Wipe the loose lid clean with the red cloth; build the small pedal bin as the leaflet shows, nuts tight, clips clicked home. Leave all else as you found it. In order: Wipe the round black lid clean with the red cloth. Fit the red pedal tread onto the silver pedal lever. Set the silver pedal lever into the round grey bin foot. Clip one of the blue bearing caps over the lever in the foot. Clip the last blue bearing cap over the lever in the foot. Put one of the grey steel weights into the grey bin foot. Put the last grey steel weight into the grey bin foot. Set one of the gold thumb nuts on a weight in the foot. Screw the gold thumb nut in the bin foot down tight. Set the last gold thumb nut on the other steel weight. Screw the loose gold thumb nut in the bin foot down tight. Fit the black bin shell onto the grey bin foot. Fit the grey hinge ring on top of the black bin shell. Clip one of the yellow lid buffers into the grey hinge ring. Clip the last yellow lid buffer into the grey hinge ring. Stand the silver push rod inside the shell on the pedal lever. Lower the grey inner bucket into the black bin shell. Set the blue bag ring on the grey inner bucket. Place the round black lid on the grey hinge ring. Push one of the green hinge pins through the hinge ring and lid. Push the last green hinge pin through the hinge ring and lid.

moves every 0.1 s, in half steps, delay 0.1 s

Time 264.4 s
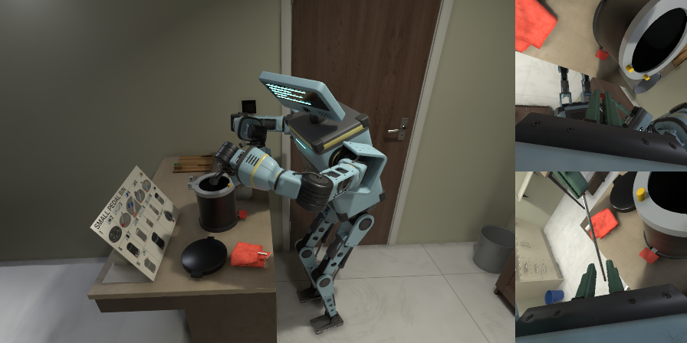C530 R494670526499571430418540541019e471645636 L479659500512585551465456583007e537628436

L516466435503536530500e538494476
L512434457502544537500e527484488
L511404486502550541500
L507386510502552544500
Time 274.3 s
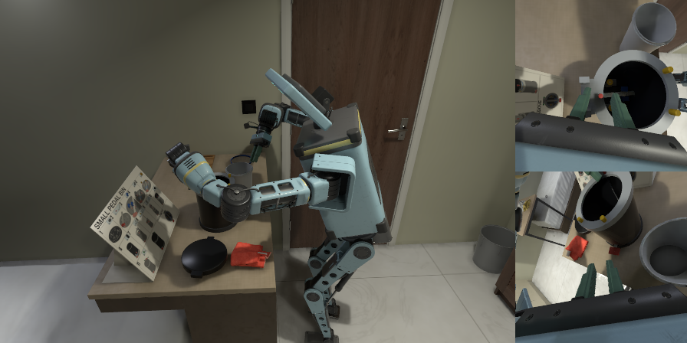C530 R489658553464571440450540577019e529640658 L429669525509586550598501480044e477643446

R515390571 L504456505
R517386568 L520450527493504502500e495462524
R518384563 L540456553486508505500
R519382562e530450507 L559466574481512508500
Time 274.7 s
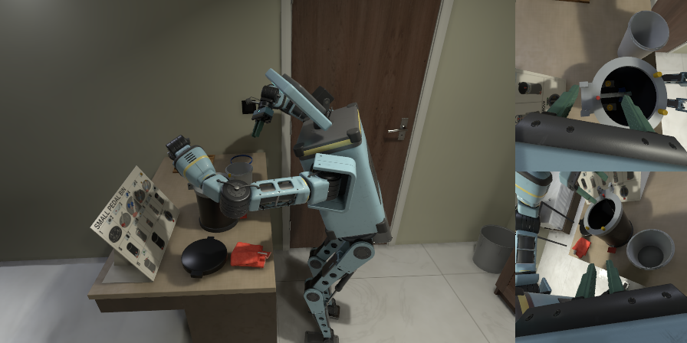C530 R492634569464571440450540577019e539631665 L431661527509587548598502479078e476638449

R520386557 L568482586477512510500
R516404545 L572496591474514511500e491464576
R512426534 L573502592476514509500e495464584
R506462519 L573516592476514509500e498470593
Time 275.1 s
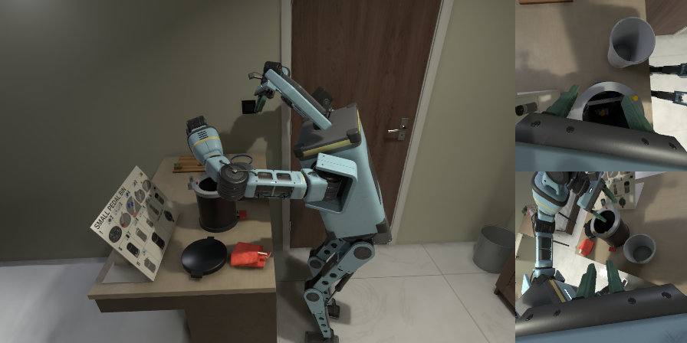C530 R497610581464571439450540577019e544621665 L445657545506595532595505469078e474630462

R501488506 L573524589476516509500
L571532588477516508500
L569540584478514506500
L561552573479512504500
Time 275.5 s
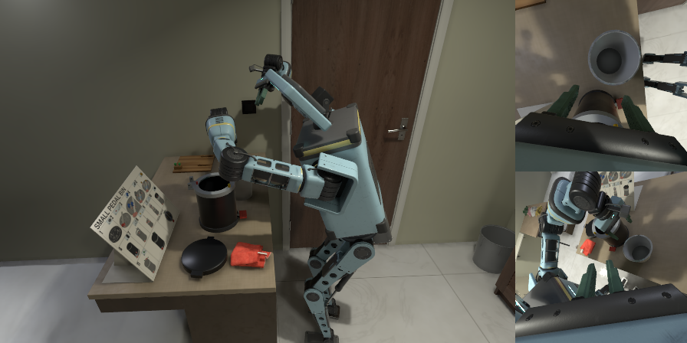C530 R498605583464571439450540577019e545619665 L461662564502599514591504458078e474625484

L548560559482510504500e517510578
L528560533490506503500e508516546
L510550510496504502500e499520514
L501532498e497512500
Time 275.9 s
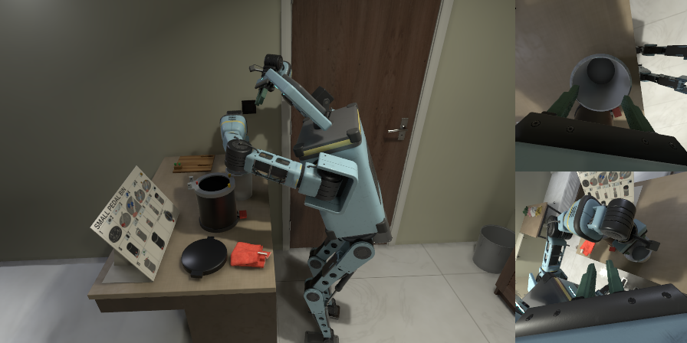C530 R498604583464571439450540577019e545619665 L471674577499600500587501451078e477627501

Le498504499
hold
hold
hold
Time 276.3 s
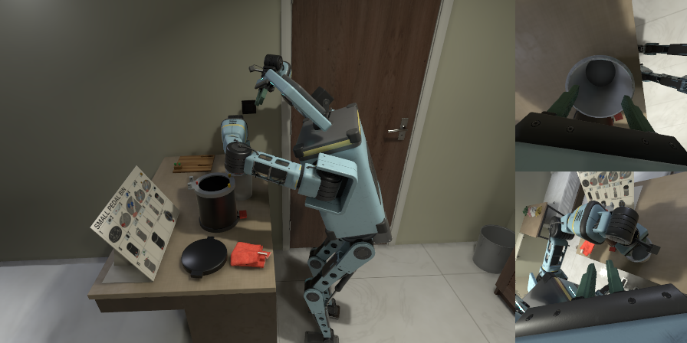C530 R497605583464571440450540577019e545619665 L471678577499600500587501450078e477630501

hold
hold
L497500500
hold
hold
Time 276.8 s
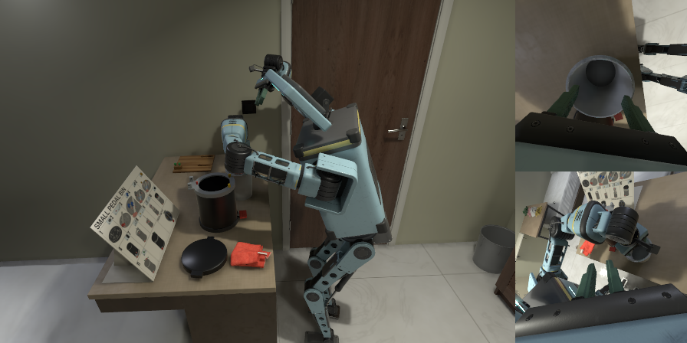C530 R497605583464571440450540577019e545619665 L471678577499600500587501450078e477629501

hold
L501512496
L498526493501500498500
L498534493
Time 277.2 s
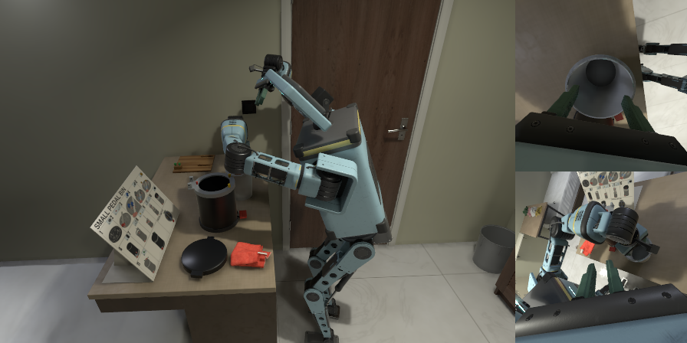C530 R498605583464571440450540577019e545619665 L471679577499600500587501450078e476630500

L500536497
L500538500
L500540500
L500538500
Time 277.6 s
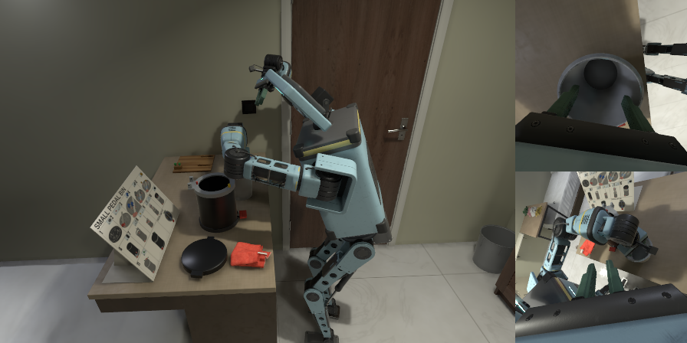C530 R497605583464571440450540577019e545619665 L471687576500600501587501450078e475635499

L500534500e499510502
L500520500
hold
hold
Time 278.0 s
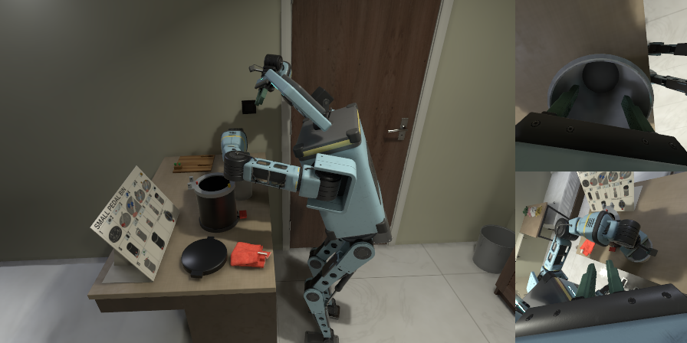C530 R497605583464571440450540577019e545619665 L471693576500600501587500450078e475637499

L500500500
L500500500500500500524
L500500500500504500500
L500500500500508500500
hold
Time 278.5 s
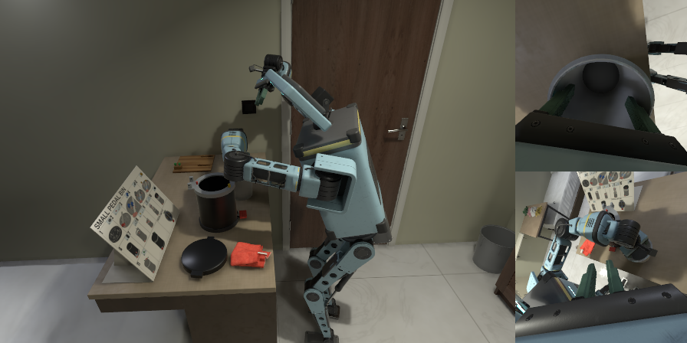C530 R497605583464571440450540577019e545619665 L471693576500600501586500448094e475637499

hold
hold
L500494500
L500468500500496500500
L500434500500492500500
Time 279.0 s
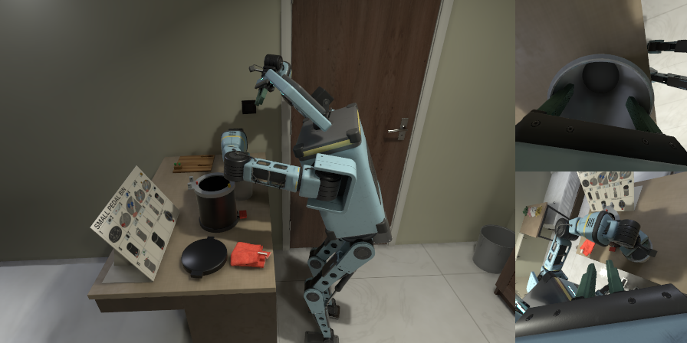C530 R497605583464571440450540577019e545619665 L471693576500600500585500447095e475637499

L498402499
L501380496500498500500e514436501
L500370490500496500500e518428499
L498368486500494500500e521432496
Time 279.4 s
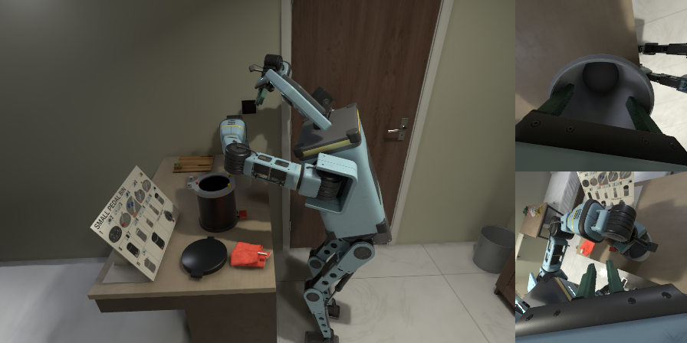C530 R497605583464571439450540577019e545619665 L471674575500600500587500450095e477628499

L496372475500490500500e519438492
L493376462500486500500e527422480
L485386439500482500500e531412456
L477410418500480500500e522432437
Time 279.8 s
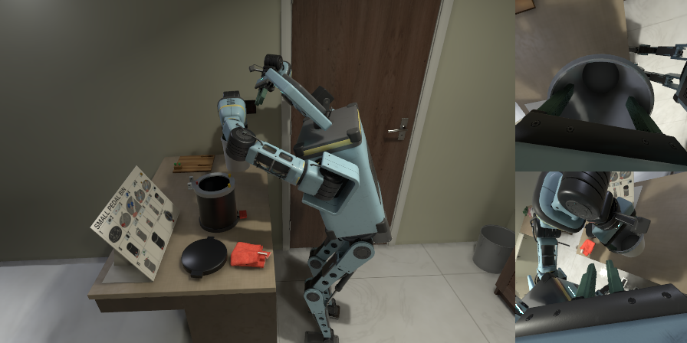C530 R497604583464571439450540577019e545619665 L470645570499600500590501457095e482612497

L461438398500480500500e507464420
L447462388500480500500e505474409
L437486383500482500500e504486408
L434494388499484502500e501504416
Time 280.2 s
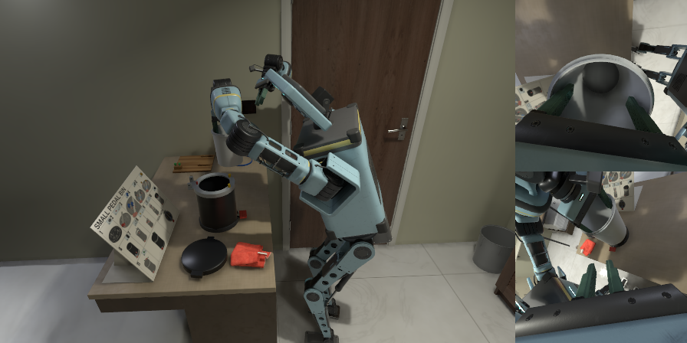C530 R498605583464571439450540577019e545619665 L462631549500600500596500472095e485601480

L439510402500490500500e494518431
L447522420500494500500e494520445
L468534453
L488540483
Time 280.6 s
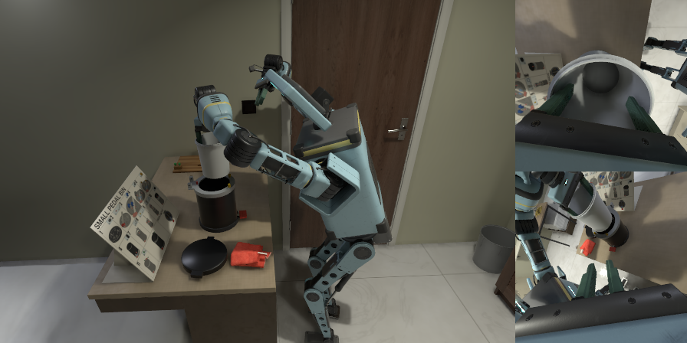C530 R497605583464571440450540577019e545619665 L449633528500600501598500480095e484604464

L498528499
hold
hold
R500500500
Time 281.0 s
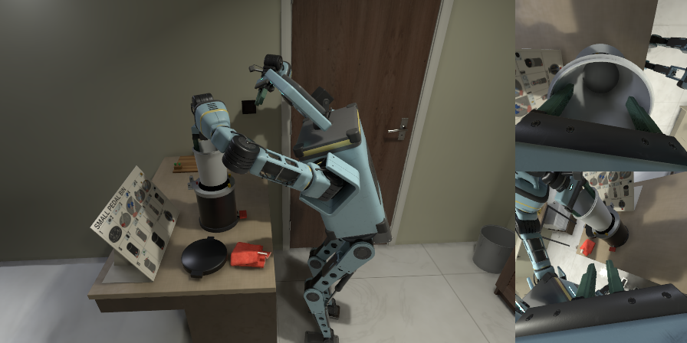C530 R497605583464571440450540577019e545619665 L447638525499600500598501480095e483607461

hold
hold
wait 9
L500514500497498500500
L500532500
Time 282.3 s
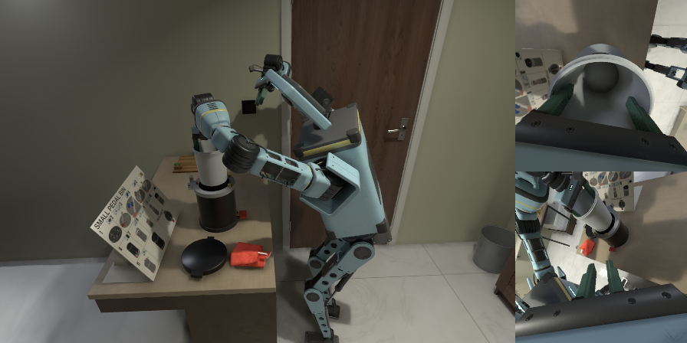C530 R497605583464571440450540577019e545619665 L447639525499600500598501480095e483607461

L500554500
L500568500e492526481
L501576498e490528483
L501578498e490530483
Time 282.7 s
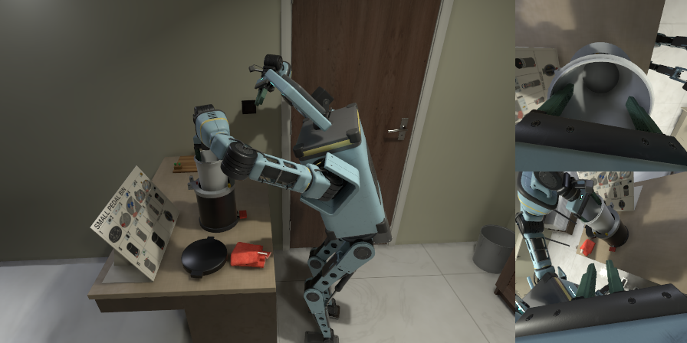C530 R497605583464571440450540577019e545619665 L447651525499600499598501481095e481611459

L500578500e491530486
L498578499
L500580500
L499576502
